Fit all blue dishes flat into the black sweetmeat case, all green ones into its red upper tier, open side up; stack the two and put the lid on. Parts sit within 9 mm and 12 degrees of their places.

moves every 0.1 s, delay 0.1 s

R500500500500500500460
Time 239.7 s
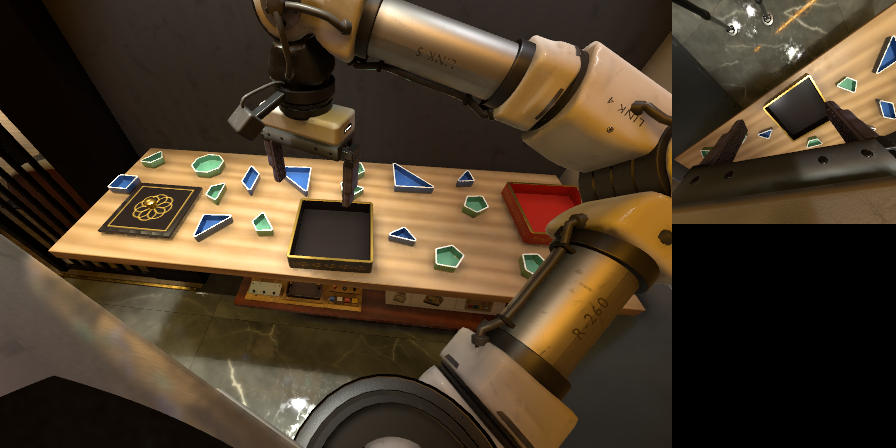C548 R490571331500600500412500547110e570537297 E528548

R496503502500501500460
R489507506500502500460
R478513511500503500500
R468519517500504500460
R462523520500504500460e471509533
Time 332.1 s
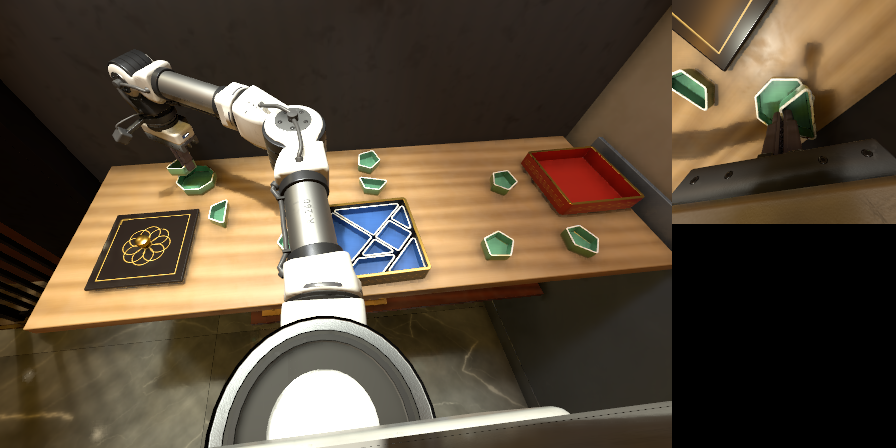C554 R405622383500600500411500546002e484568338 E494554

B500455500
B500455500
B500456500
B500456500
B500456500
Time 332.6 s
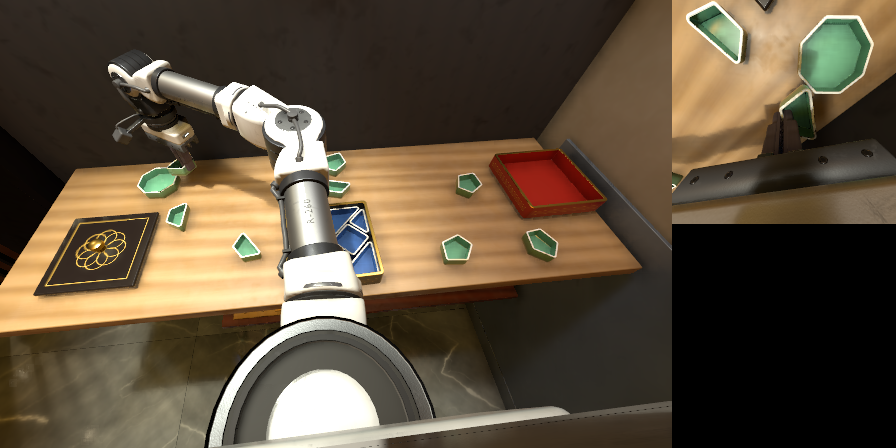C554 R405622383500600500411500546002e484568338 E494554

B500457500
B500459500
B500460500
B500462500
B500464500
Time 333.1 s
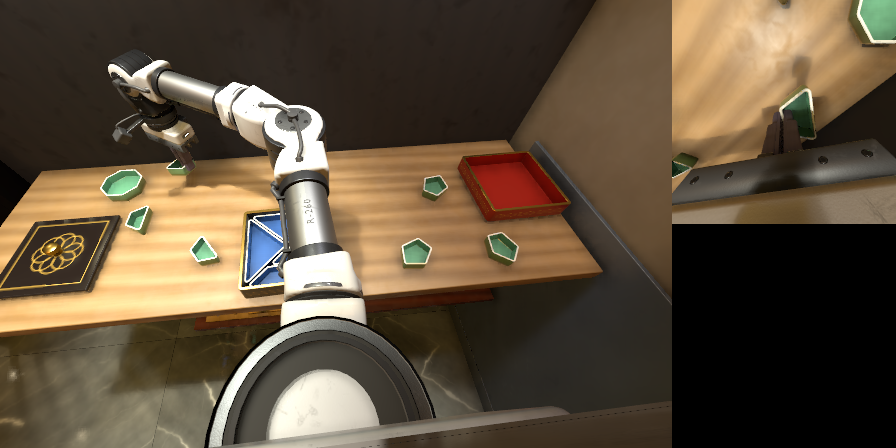C554 R405622383500600500411500546002e483568338 E494554

B500466500
B500468500
B500471500
B500475500
B501478500
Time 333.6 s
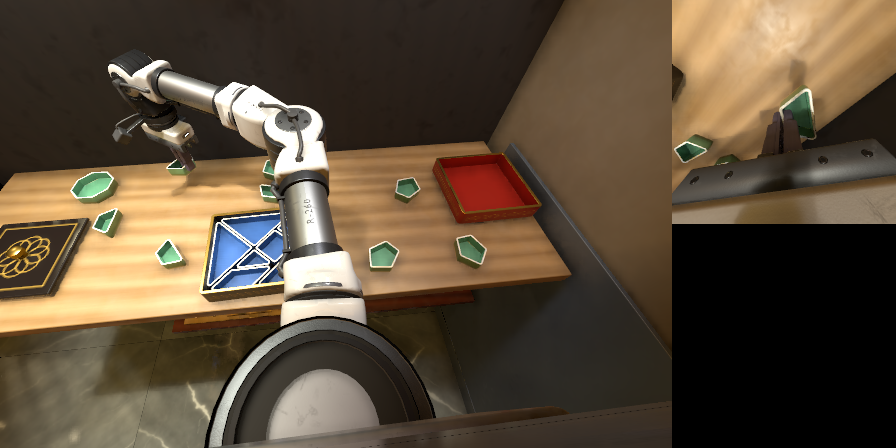C554 R405622383500600500411500546002e483568338 E494554

B501481500
B500484500
B500487500
B500490500
B500494500
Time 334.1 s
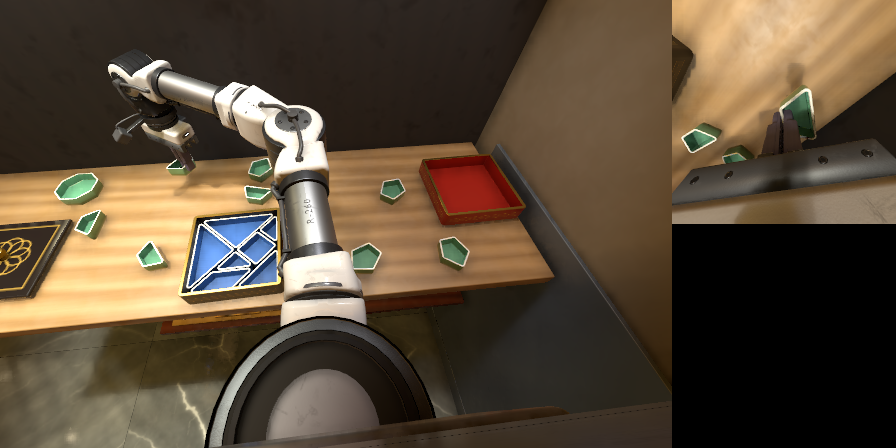C554 R405622383500600500411500546002e484568338 E494554

hold
hold
hold
hold
R501499500
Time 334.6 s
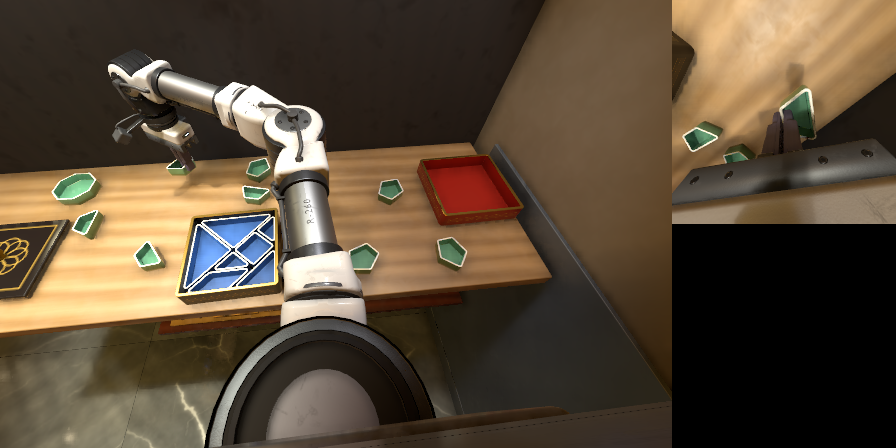C554 R405622383500600500411500546002e484568338 E494554

R505493500500501500500
R513488500500502500500
R528488500500504500500
R543493499500507500500
R552497500499508500500
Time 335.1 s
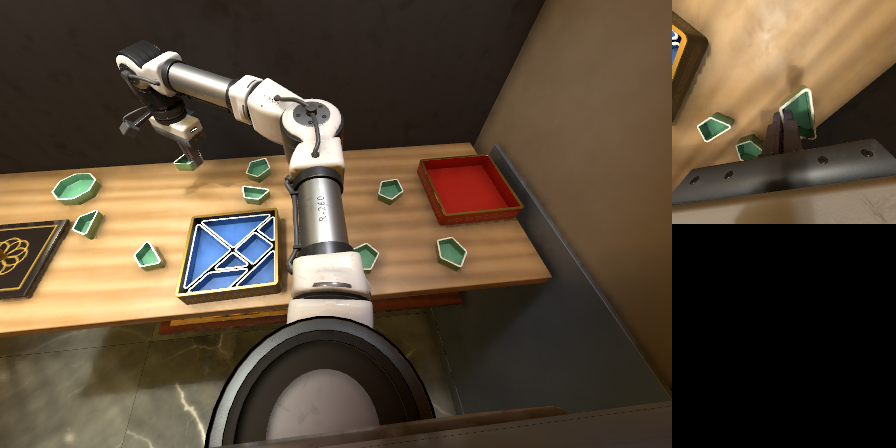C554 R417618383500600501414500552002e496566338 E494554

R554499501499508500500
R554500501499508500500
R554501501500509500500
R553501501500509500500
R553499501499509500500
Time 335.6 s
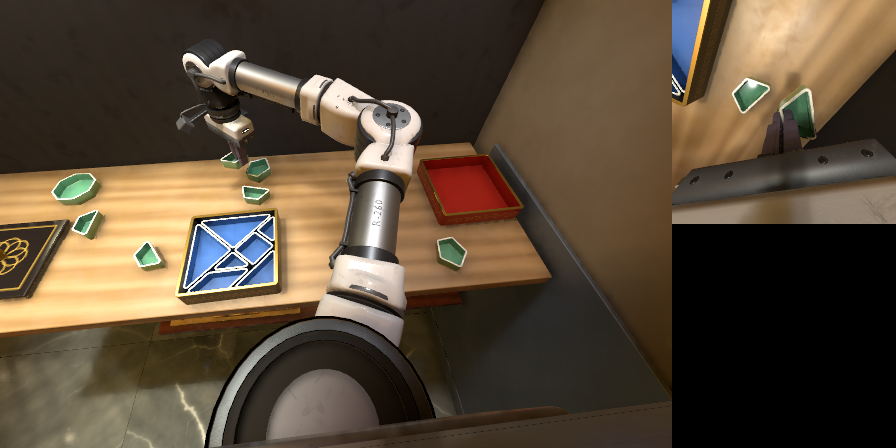C554 R446618383500600501424499565002e523565335 E494554

R553499501499508500500
R554500502500508499500
R554500501500509499500
R554499499499509500500
R554499500499508500500
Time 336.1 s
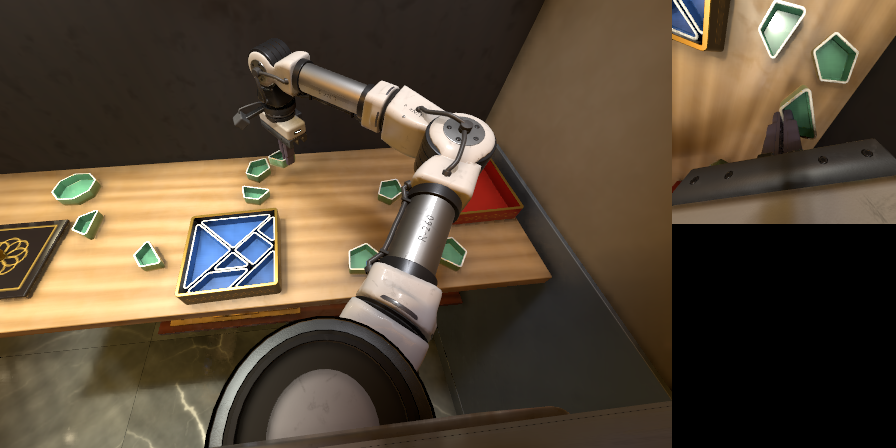C554 R475617383500600500435500576002e544565325 E494554

R554500501500508500500e532503478
R553500501500509500500e530503477
R553500501500509500500e527503478
R553500501500509499500
R554501501500508500500
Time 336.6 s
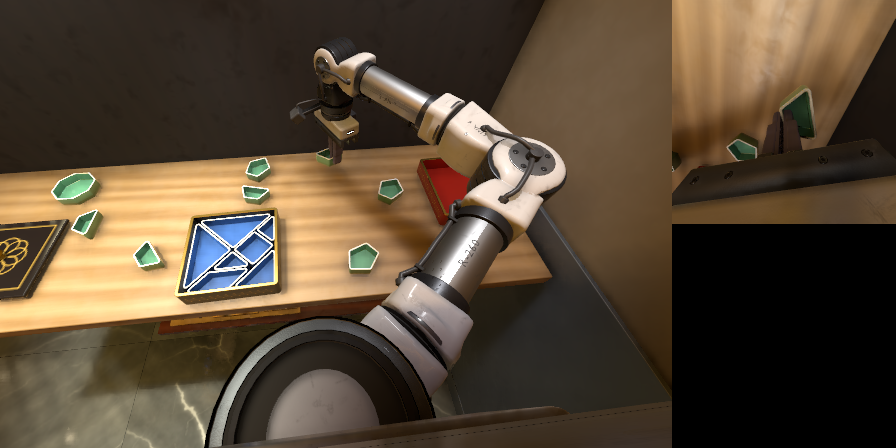C554 R504617384500600500449500586002e560566313 E494554

R554500501500508500500
R554499502500509500500
R553500502500509499500
R553502501500508500500
R554502501500508500500
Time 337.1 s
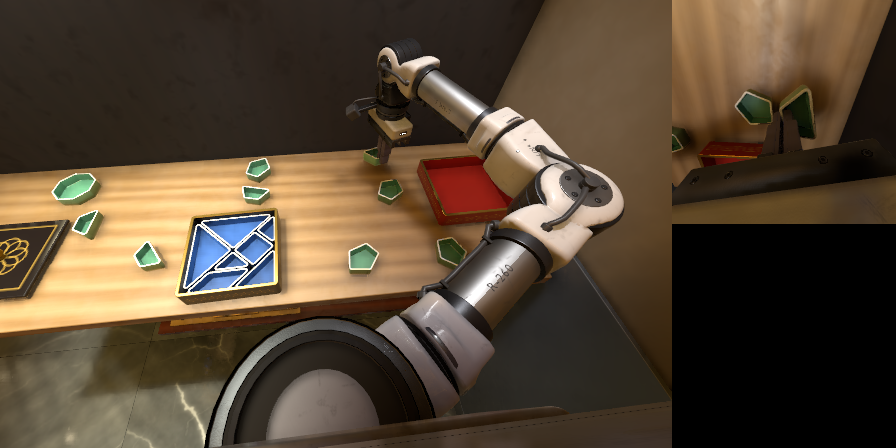C554 R534618385499600500463500593002e570567302 E494554

R554501501500509500500
R554499501500509499500
R554499502500509499500
R553499502500508500500
R551499501500508500500
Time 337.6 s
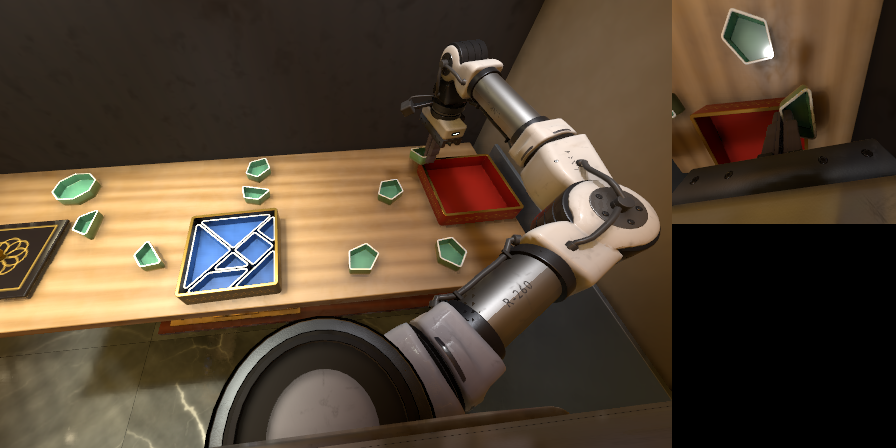C554 R563618385499600500478500598002e574567296 E494554

R544501500500507499500
R536504499500506499500
R524507500
R513508500501502500500
R505505500
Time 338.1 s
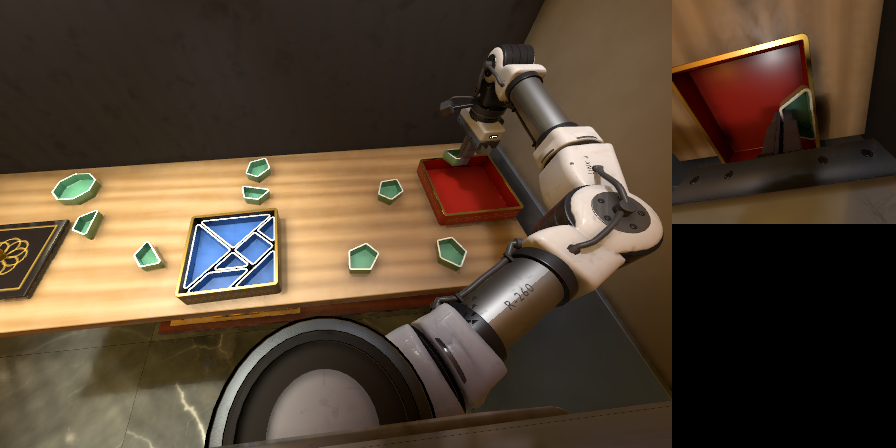C554 R580620385499600500487500599002e574568295 E494554

R502501500
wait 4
R500500500
R500501500
R501503500
R501505500
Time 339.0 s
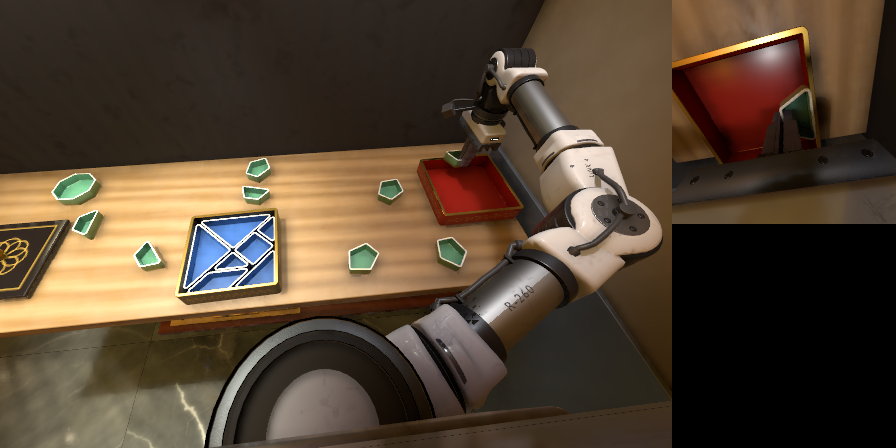C554 R580621385499600500488500599002e574568295 E494554

R500506500
R500506500
R500505500
R500505500
R500506500
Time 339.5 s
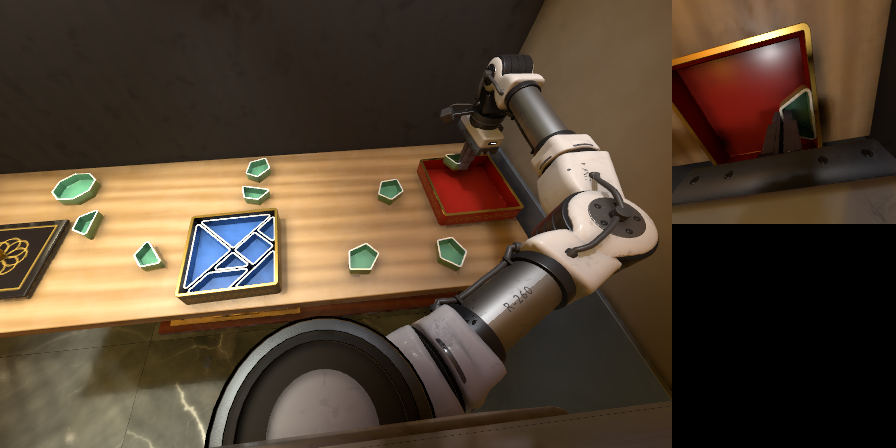C554 R581624385499600500488500599002e574570295 E494554

R501506500
R500505500
R500505500
R500506501
R500506501
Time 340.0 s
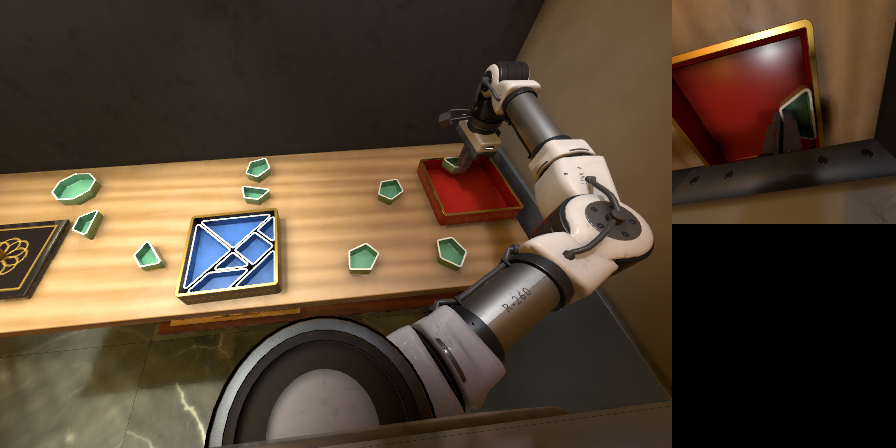C554 R581627385500600500488500599002e575571295 E494554

R499506501
R499505501
R500505501
R500506501
R500505500
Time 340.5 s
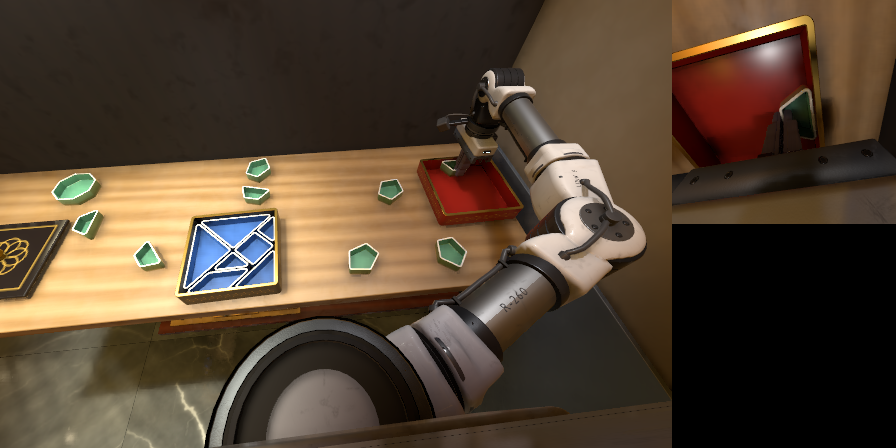C554 R581630386499600500488500599002e574573296 E494554

hold
R500500500
hold
hold
hold
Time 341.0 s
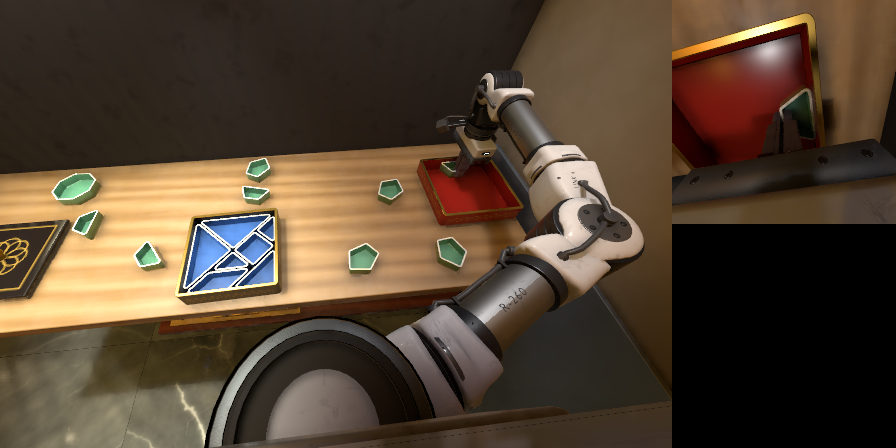C554 R581631386500600500488500599002e574573296 E494554

hold
hold
R500500500500500500515
R500500500500500500508
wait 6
R500495500
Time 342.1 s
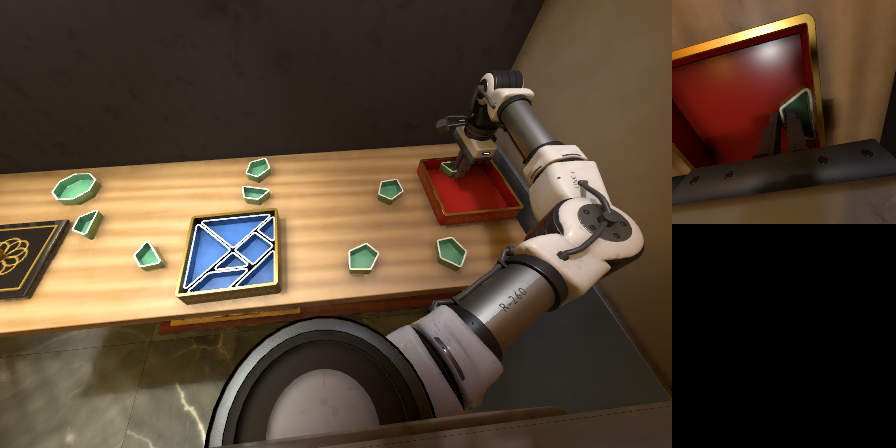C554 R581631386500600500488500599010e574573296 E494554

R500490500
R499484500
R496482500500501500505
R479484500500503500500
R460488500500504500500
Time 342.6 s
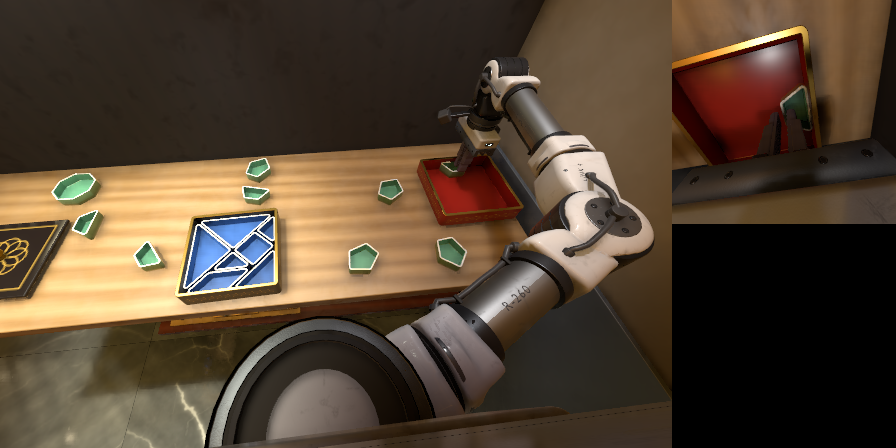C554 R577623386500600500490500599011e574569295 E494554

R448494500499505500500
R446499500499506500500
R446501500500506500500
R447501499500506500500
R447501499500506500500
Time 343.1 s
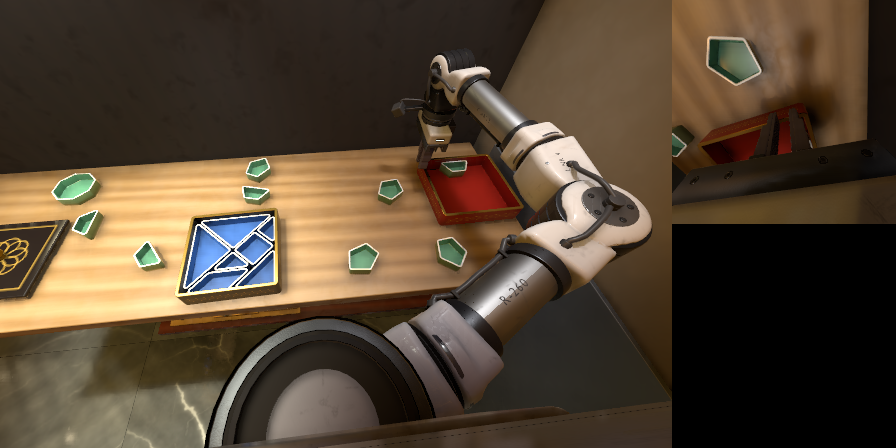C554 R548622386500600500500500600015e572567299 E494554

R447501499500506500500
R446501499500505501500
R446501500500505501500
R446501500500506500500
R445500500500506500500
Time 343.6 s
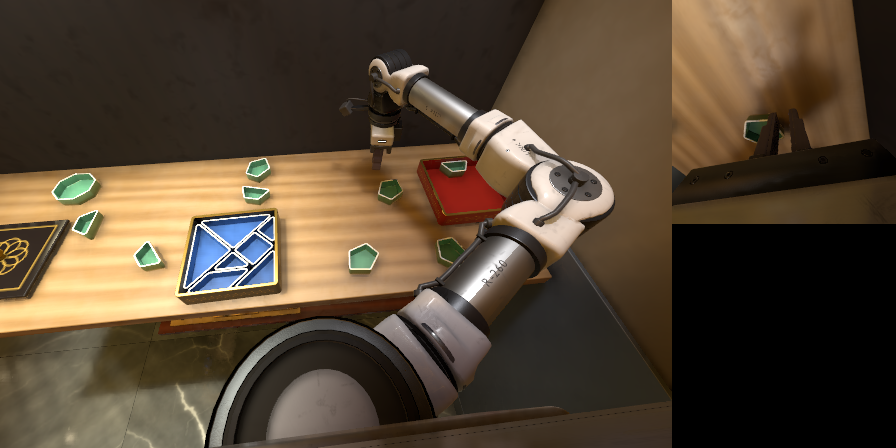C554 R519622386500600500511500599015e565566308 E494554

R445499500500506501500e478503524
R446498500500506501500
R446499499500506500500
R447499499500505500500
R447499499500505500500
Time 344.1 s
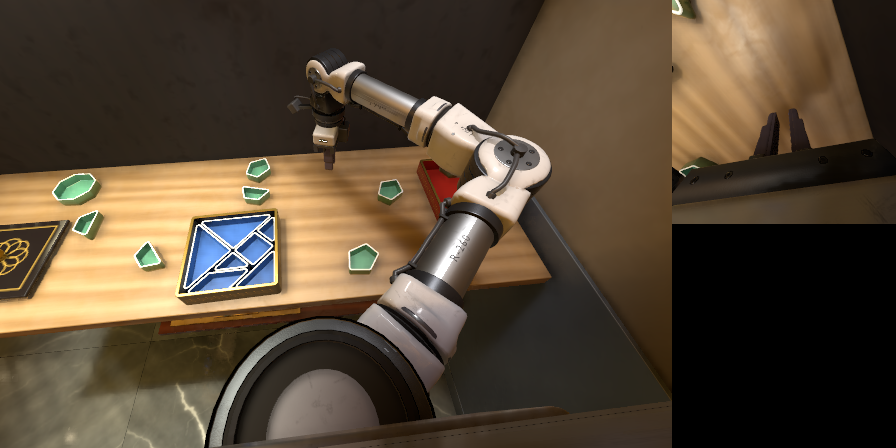C554 R489622385500600500522500598015e552566320 E494554

R446499499500506500500
R446500500500506500500
R447501501500506500500
R447501501500506501500
R449501501500505501500
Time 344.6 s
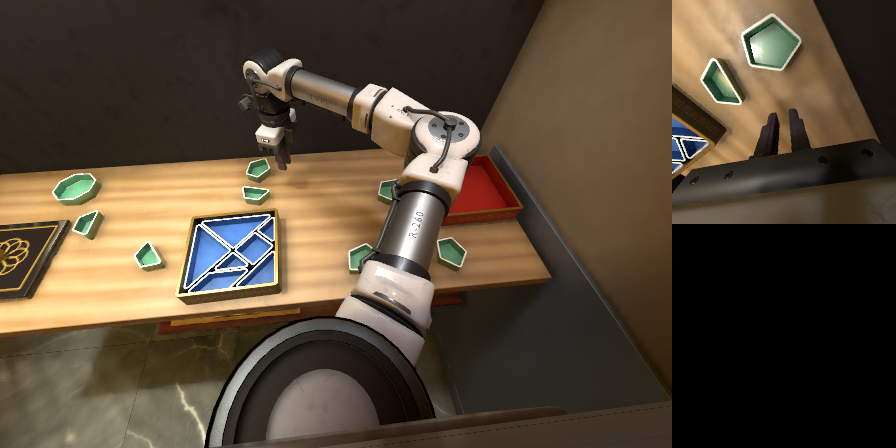C554 R460622385500600499533501594015e532566331 E494554

R456504501500504500500
R464506501500504500500
R477508500
R488509500501501500500
R495506500
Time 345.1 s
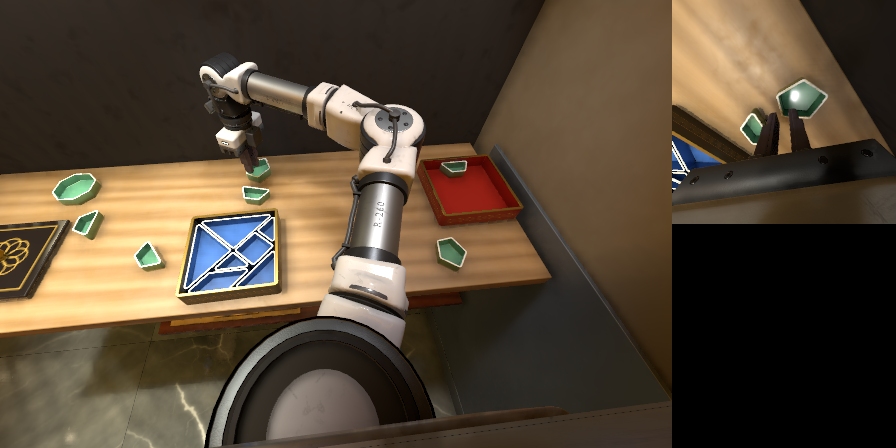C554 R444626386501600499539500592015e519567336 E494554

R498502500
hold
hold
R500505499
R500510498500499501500
R500513498
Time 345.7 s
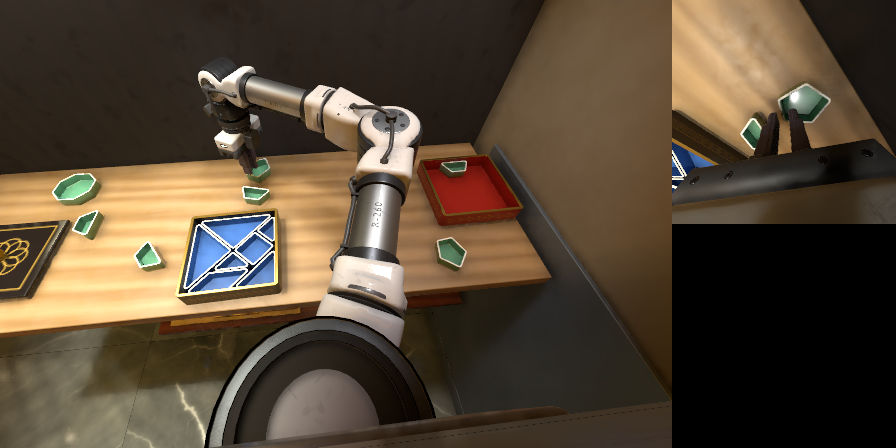C554 R443628385500600500538500592015e519569336 E494554

R500513500
R500512500
R500510500
R500507500
R499504500
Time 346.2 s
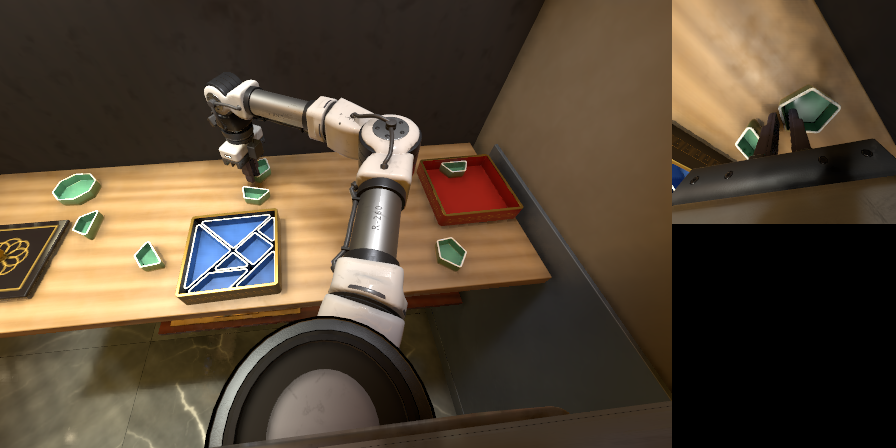C554 R443634385500600500538500593015e519571336 E494554

hold
hold
R500500500500500500485
hold
hold
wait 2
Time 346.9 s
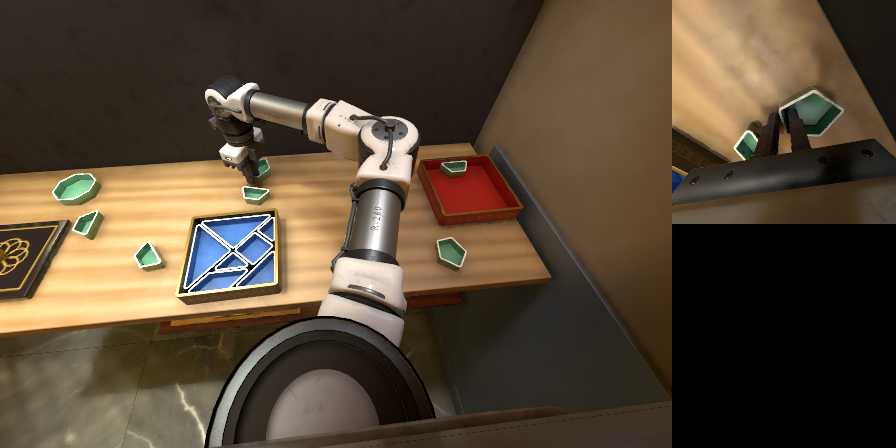C554 R443635385500600500538500593005e519572336 E494554

hold
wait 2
R500497500
R501493500
R502482500
R506472500500498500500
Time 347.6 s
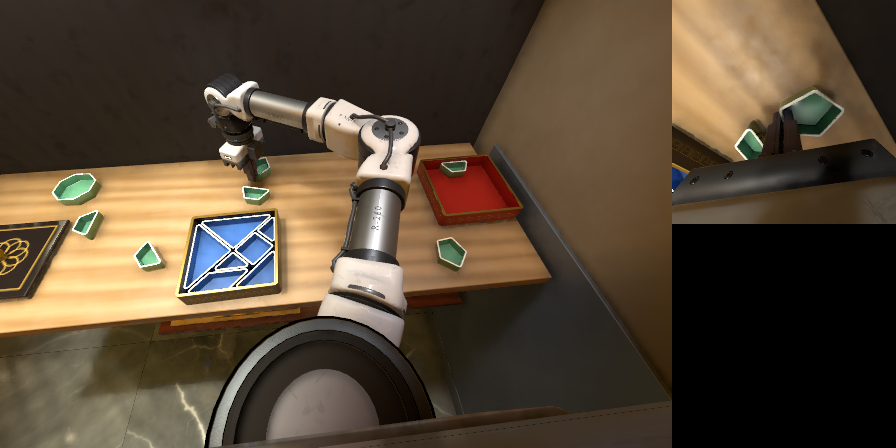C554 R443632385500600500538500593002e520570336 E494554

R518467499500495500500
R530469498500492500500
R541480498500488500500
R547492499500486500500
R551499499499486499500e538505483
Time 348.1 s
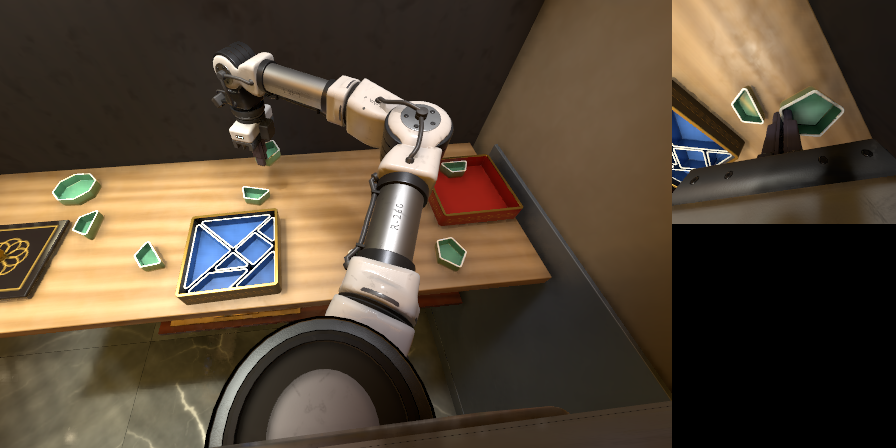C554 R458619385499600500523500597002e534564330 E494554

R552501499499485499500
R552502500500485500500
R552501500500485500500
R553500499500486500500
R553500497500486500500
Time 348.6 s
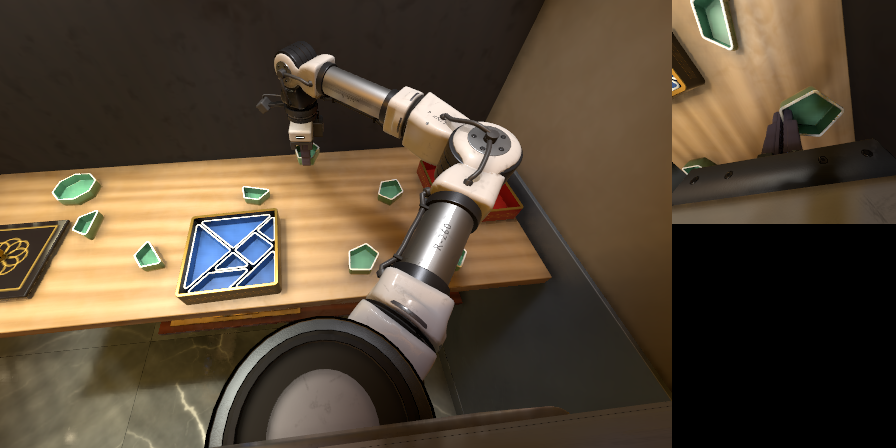C554 R486619384499600500496500600002e552566319 E494554

R552499497500485500500
R551499497500485499500
R551500498500485499500
R552500498499485500500
R552500498499486500500
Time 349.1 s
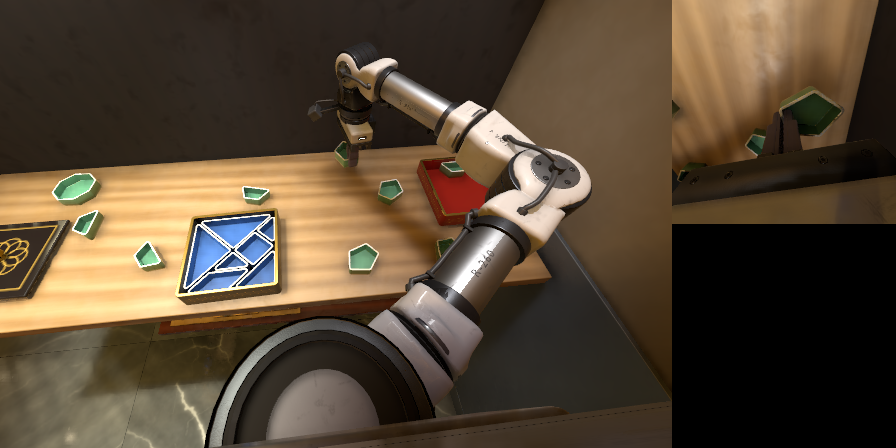C554 R514619383500600500468500595002e566567307 E494554

R552500499500486500500
R551501498500485500500
R551501497500485500500
R552500497500485499500
R553498497501485499500
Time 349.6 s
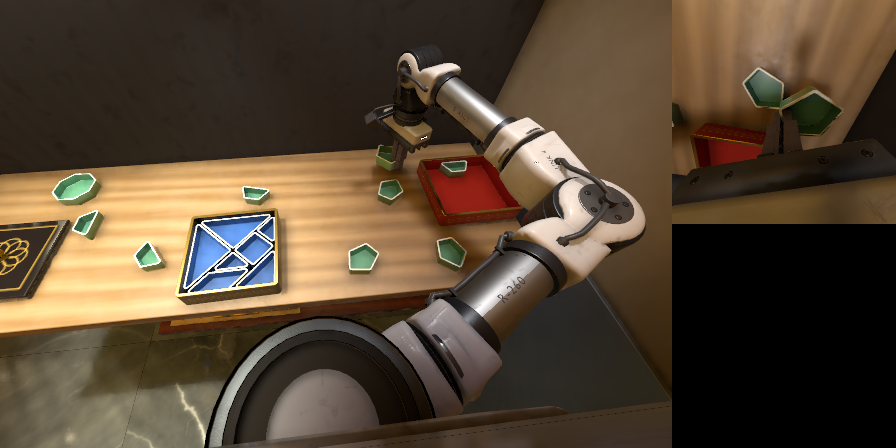C554 R543619381499600499443500582002e574568296 E494554

R552498498501486500500
R549499499500487500500
R542501499500488500500
R533503499500490499500
R521507499500494499500
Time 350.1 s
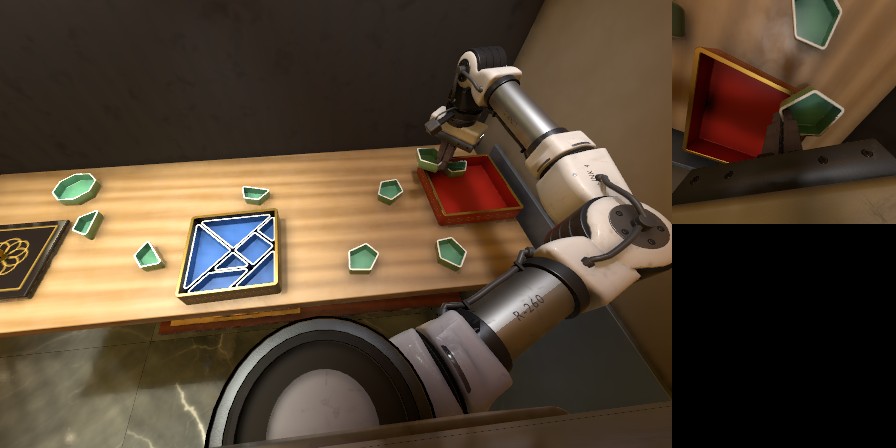C554 R568619380499600499425500566002e577568291 E494554

R511508500500496500500
R505506500
hold
hold
hold
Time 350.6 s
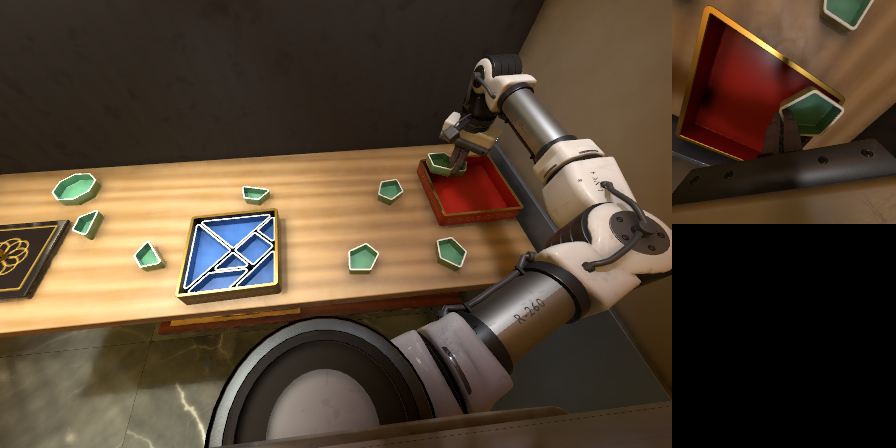C554 R573622380500600499422500562002e577569290 E494554

hold
R500501499
R500503499
R500505499
R499506500
R499506500
R500505500
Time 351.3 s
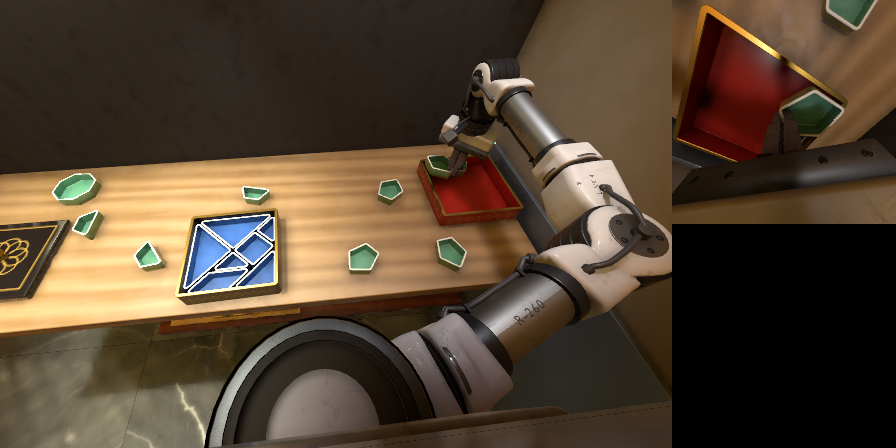C554 R572624380500600499422500562002e577571290 E494554

R500505500
R500505500
R499505500
R499505500
R499506501
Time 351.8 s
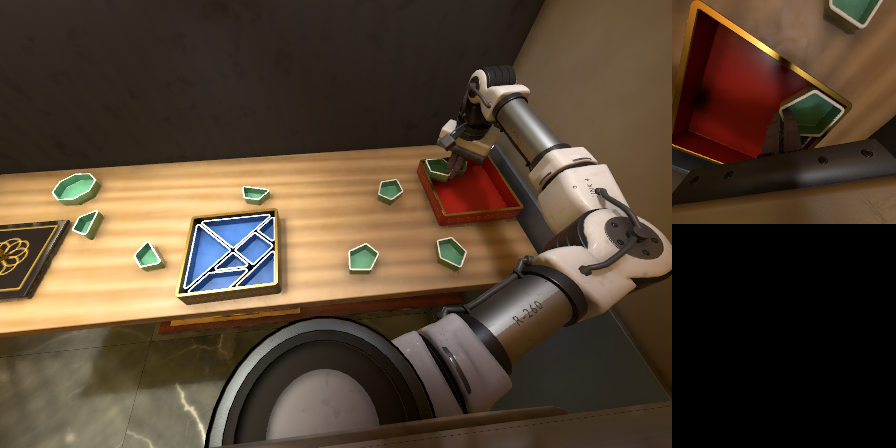C554 R572627380500600499422500562002e577572290 E494554

R499506502
R499505502
R499505502
R499505502
R499505502
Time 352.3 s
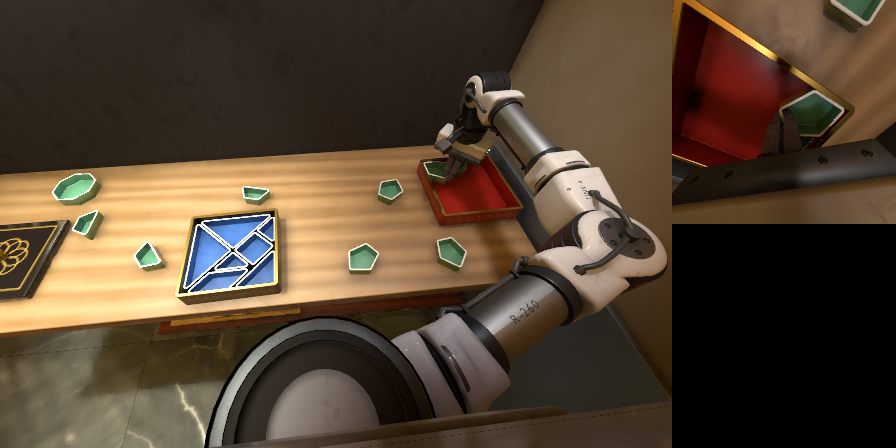C554 R572630381500600499422500562002e577573291 E494554

R500505501
R500505500
R500504500
R500500500
hold
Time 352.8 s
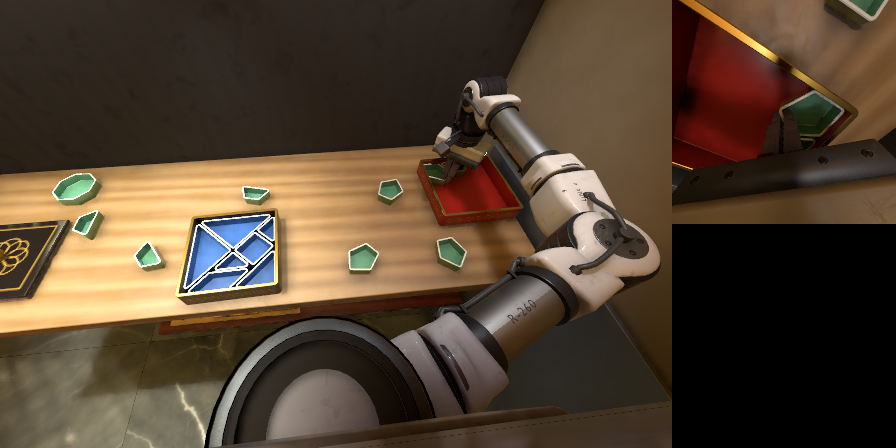C554 R572632381500600499422500562002e577574291 E494554

hold
hold
hold
hold
R500500500500500500515
R500500500500500500508
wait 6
R500495500
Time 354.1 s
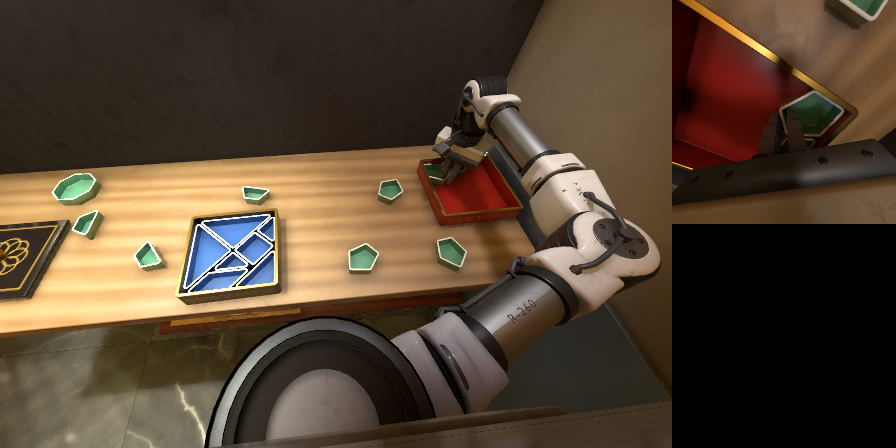C554 R572632381500600500422500562010e577574291 E494554

R500490500
R500483500
R497480498500500500505
R482483492500503500500
R466488485500505500500
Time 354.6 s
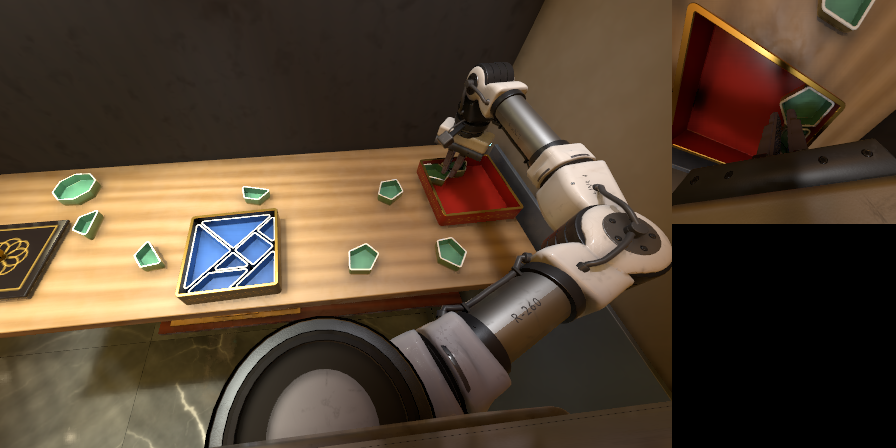C554 R569624380500600500423500564015e577570290 E494554

R457494481500506500500
R455499479500507500500
R455501480500507500500
R457502481500507500500
R464505484499505501500
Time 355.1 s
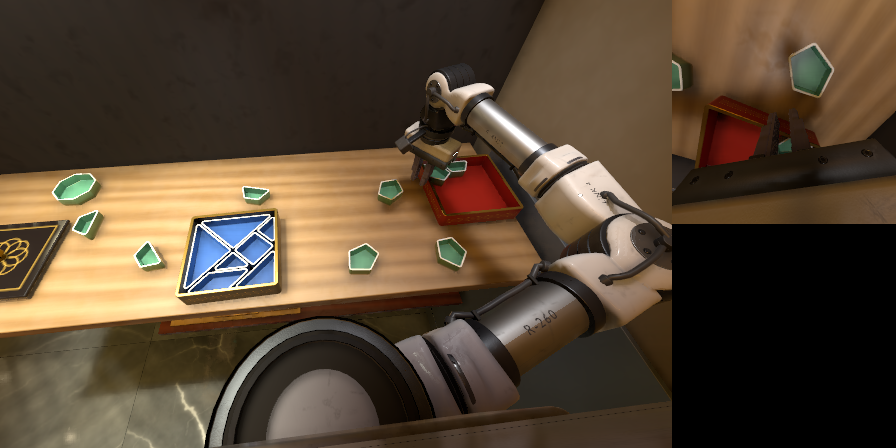C554 R545622369501600501431500572015e579568285 E494554

R472507487499504501500
R482509491
R490509495500501500500
R496506498
hold
